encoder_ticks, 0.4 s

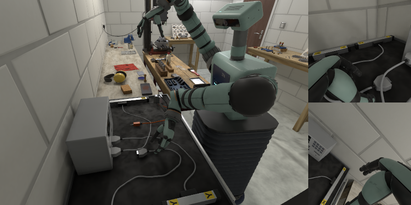R joints 147 45 -87 79 -110 109 -150, 468 -8 365, 0 0 -100, 100 0 0, 81, tips 13 -10 103, 18 89 104, 3 89 105. L joints 110 74 -110 130 98 -122 -127, 480 324 33, 62 8 -78, 13 -99 0, 30, tips 13 -10 104, 13 -69 105, 5 -37 63. Torso joints 229. Base. Camera 519 741 468, -8 -86 -51, -100 8 1
3720,2560,1056,2948,797,3290,340,81,13,-10,103,18,89,104,3,89,105,3295,2892,791,3530,3168,656,607,30,13,-10,104,13,-69,105,5,-37,63,229,0,0,2048

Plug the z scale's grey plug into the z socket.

3720,2560,1056,2948,797,3290,340,81,13,-10,103,18,89,104,3,89,105,3279,2882,789,3522,3151,664,611,31,13,-10,104,13,-69,105,5,-37,63,229,0,0,2048
